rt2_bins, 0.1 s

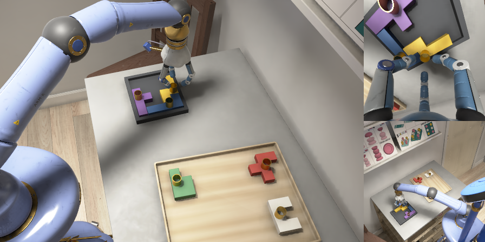R 562 346 79, -4 -1 -100, 86 51 -3, 41, tips 0 -29 147, 25 14 146, -25 14 146. Base. Camera 393 -410 864, 15 59 -79, 97 -24 1

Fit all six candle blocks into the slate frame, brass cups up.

0 133 119 133 128 126 128 182 128 128 128 128 128 128 128 128 128 128 128 128
